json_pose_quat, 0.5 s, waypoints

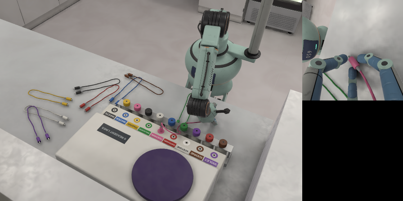R 416 176 20, -64 7 -76, 76 -10 -64, 24, tips 0 -20 146, 17 10 147, -17 10 147. Base. Camera 1360 392 1027, -62 -35 -70, -50 86 1
{"arm": {"position": [0.416, 0.176, 0.020], "rotation": [0.255, -0.704, -0.622, 0.229], "gripper": 0.024, "thumb": [0.000, -0.020, 0.146], "index": [0.017, 0.010, 0.147], "middle": [-0.017, 0.010, 0.147]}, "base": [0.000, 0.000, 0.000]}

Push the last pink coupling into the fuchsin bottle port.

{"arm": {"position": [0.416, 0.176, 0.019], "gripper": 0.006, "thumb": [0.000, -0.019, 0.146], "index": [0.002, 0.002, 0.141], "middle": [0.011, -0.006, 0.127]}}
